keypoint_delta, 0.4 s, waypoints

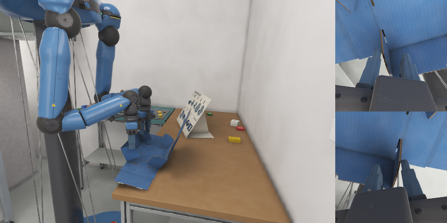R -158 398 886, 0 100 0, 25 0 -97, 34. L -117 401 1082, 0 100 0, -63 0 -77, 34. Base. Camera 507, 1 25 97, 100 -3 0

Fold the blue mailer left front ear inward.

R500492499502501500497500499 L501493501502500499498500502 B500500500
